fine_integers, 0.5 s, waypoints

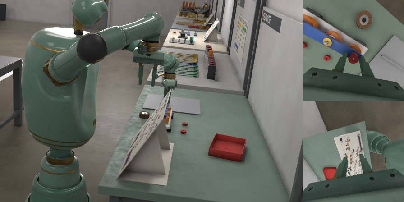R 384 -237 378, 0 0 -100, -100 4 0, 36. L 451 465 108, 0 0 -100, -30 95 0, 39. Base. Camera 489 -1731 769, -5 95 -30, 99 8 9
38374,-23732,37819,-21797,22616,-19,3568,45125,46467,10827,-4830,31031,9,3880,0,0,0

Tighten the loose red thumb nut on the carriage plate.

38368,-23735,37834,-21795,22614,-21,3568,45166,46512,10856,-20679,23652,34,3880,-1,-2,-2
